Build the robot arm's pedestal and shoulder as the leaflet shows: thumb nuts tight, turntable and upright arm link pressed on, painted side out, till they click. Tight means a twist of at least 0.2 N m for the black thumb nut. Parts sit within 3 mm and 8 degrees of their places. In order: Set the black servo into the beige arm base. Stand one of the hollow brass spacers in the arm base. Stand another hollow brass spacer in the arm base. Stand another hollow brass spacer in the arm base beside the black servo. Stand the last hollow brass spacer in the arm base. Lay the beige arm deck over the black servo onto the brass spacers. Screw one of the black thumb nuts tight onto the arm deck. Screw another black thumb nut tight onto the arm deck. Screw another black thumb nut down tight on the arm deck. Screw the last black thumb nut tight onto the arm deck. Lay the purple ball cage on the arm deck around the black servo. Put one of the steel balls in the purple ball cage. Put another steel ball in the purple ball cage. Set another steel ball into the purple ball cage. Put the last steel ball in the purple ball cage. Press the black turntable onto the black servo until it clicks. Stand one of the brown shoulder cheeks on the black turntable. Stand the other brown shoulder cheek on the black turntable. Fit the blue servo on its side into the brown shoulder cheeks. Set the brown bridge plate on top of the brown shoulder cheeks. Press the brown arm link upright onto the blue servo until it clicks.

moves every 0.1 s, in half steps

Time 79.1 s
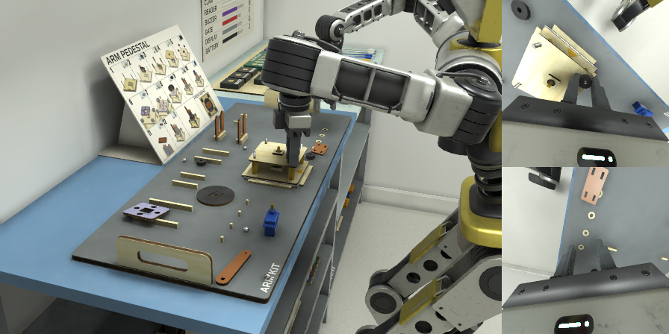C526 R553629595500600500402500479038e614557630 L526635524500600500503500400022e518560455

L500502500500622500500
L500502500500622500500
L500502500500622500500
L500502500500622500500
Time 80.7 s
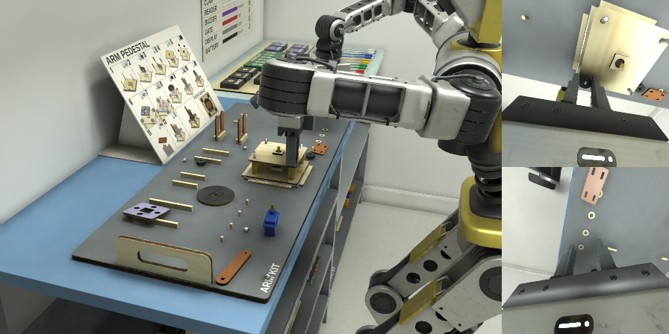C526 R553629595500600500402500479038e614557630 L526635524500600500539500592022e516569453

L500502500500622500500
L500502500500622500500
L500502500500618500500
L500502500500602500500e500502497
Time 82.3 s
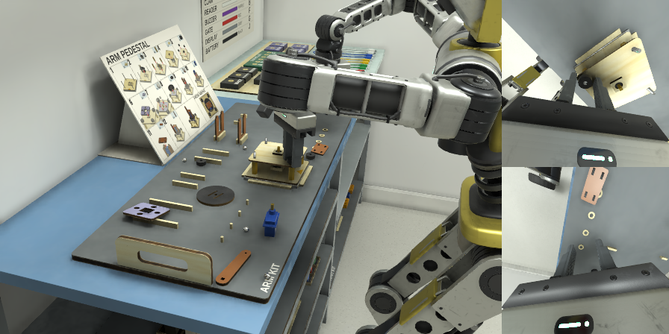C526 R553629595500600500402500479038e614557630 L526636524500600500450500587031e517567453

L500500500500378500500
L500500500500380500500e502488501
L500500500500380500500
L500500500500378500500
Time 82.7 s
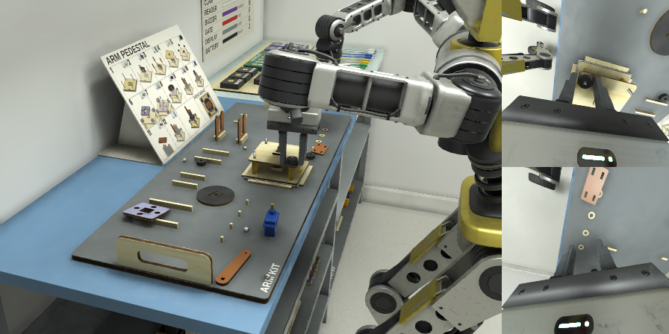C526 R553629595500600500402500479038e614557630 L526636524500600500401500516031e517565454

L500500500500378500500
L500498500500380500500e503486503
L500500500500380500500
L500500500500378500500
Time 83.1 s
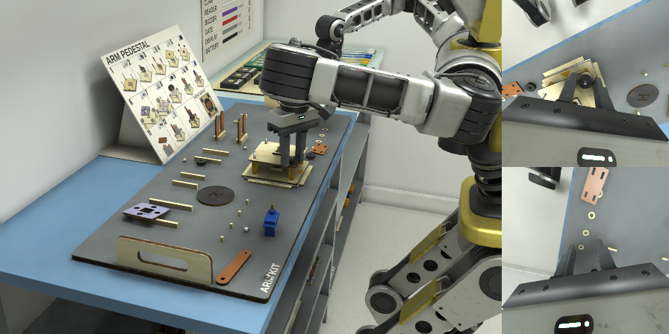C526 R553629595500600500402500479038e614557630 L526636524500600500425500434031e517563454

L500500500500378500500
L500500500499380502500e503484505
L500500500499382502500
L500500500500398500500
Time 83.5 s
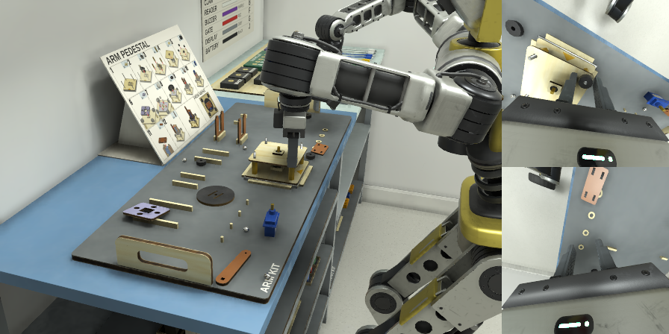C526 R553629595500600500402500479038e614557630 L526636524500600500502500400031e518561455

L500500500500426500483
L500500500500482500500
L500500500500538500500
L500500500500578500500
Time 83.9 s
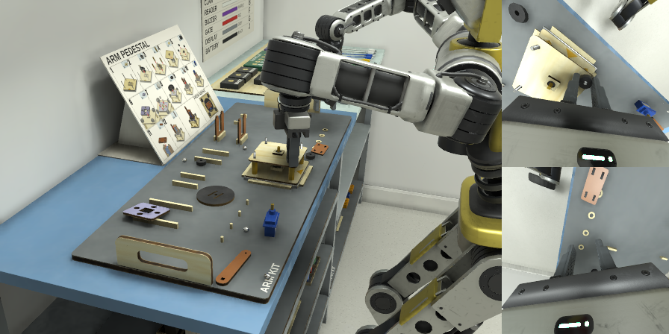C526 R553629595500600500402500479038e614557630 L526636524500600500503500400022e518561455

L500500500500600500500e498506499
L500500500500608500500
L500500500500608500500
L500500500500608500500
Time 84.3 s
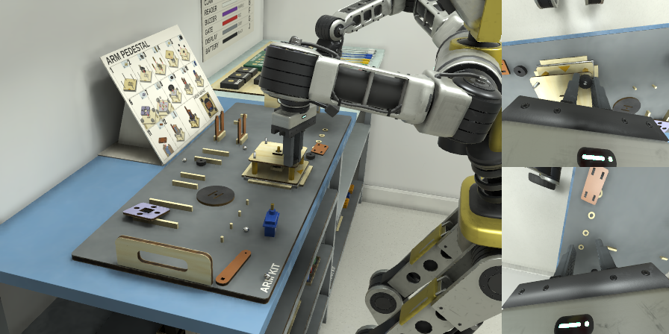C526 R553629595500600500402500479038e614557630 L526636524500600500432500427022e517563454

L500500500500610500500
L500500500500610500500e500504500
L500500500500608500500
L500500500500608500500
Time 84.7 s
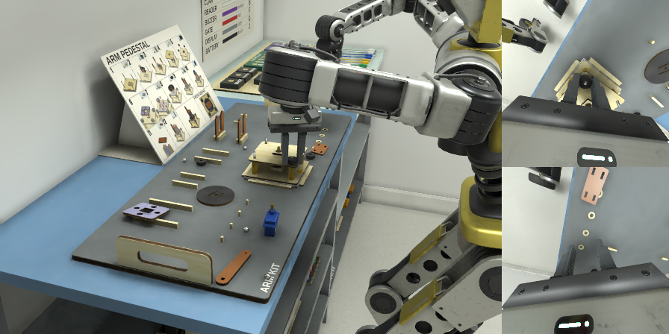C526 R553629595500600500402500479038e614557630 L526636524500600500401500488022e517564454

L500500500500608500500
L500500500498610499500
L500500500500610500500
L500500500500608500500e500500500
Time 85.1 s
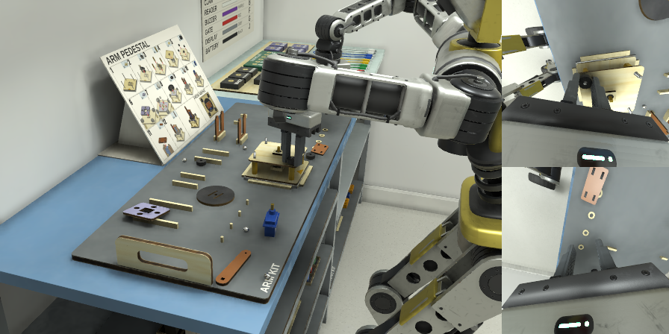C526 R553629595500600500402500479038e614557630 L526636524500600500429500570022e517567453

L500500500500606500500
L500500500500600500500
L500500500500588500500
L500500500500572500500
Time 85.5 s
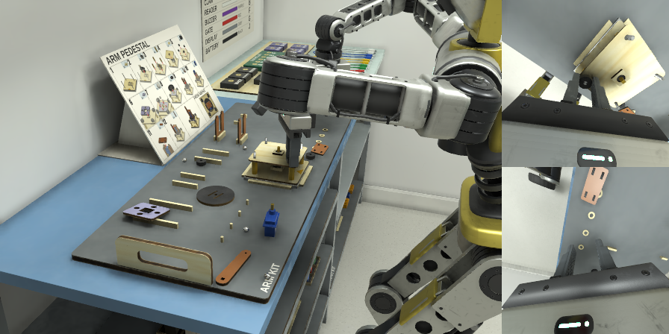C526 R553629595500600500402500479038e614557630 L526636524500600500490500599022e517568453

L500500500500554500500
L500500500500530500500
hold
L500500500500502500490
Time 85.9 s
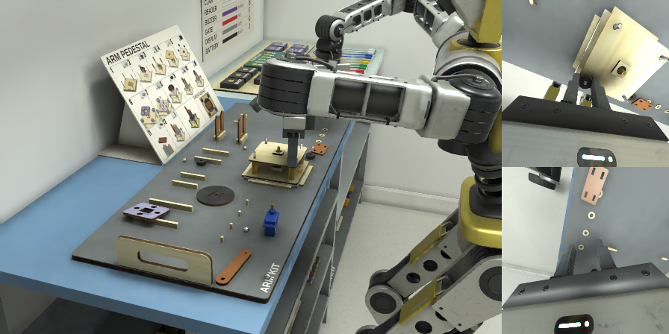C526 R553629595500600500402500479038e614557630 L526636524500600500509500600022e516568453

hold
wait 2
L500500500500522500500
L500500500500544500500
L500500500500550500500
